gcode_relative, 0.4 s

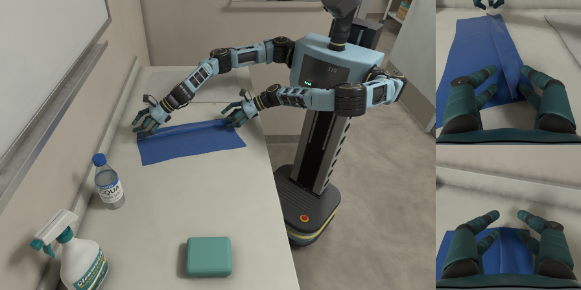R 749 -409 958, 71 -41 -58, -50 -87 0, 27, tips 19 -22 131, 19 22 131, -19 23 131, -19 -22 131. L 444 -222 940, 62 -61 -50, -70 -71 0, 37, tips 19 27 131, 19 -26 131, -19 -27 131, -19 27 131. Camera 1187 422 1657, -55 -51 -66, -69 73 1

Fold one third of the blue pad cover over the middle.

T1 G91 G1 X-0.1 Y0.4 Z9.9
T2 G91 G1 X23.5 Y10.5 Z-3.7 A0.0 B0.0 C0.0 S39.4
